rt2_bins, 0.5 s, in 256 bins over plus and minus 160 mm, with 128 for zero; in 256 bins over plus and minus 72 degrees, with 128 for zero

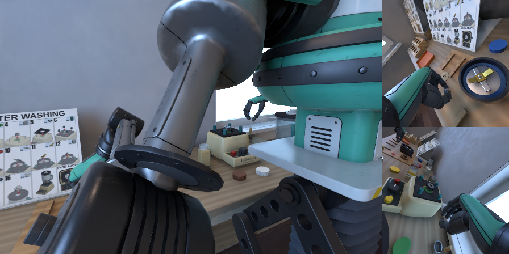R 539 -271 150, 12 24 -96, 42 87 26, 10, tips 15 35 124, 21 59 125, 4 60 125, -12 60 122, -27 62 109. L 275 445 59, 0 0 -100, -31 -95 0, 3, tips 15 -34 124, 16 -59 124, 7 -45 62, -10 -43 56, -22 -42 50. Base. Camera -214 372 343, 90 -36 -24, -38 -92 -3

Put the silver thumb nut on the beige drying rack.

0 128 128 128 128 128 128 229 128 128 128 128 128 128 128 128 128 128 128 128 128 128 128 128 129 105 128 128 128 255 129 127 127 128 128 128 128 128 128 128 128 128 128 128 128 128 128 128
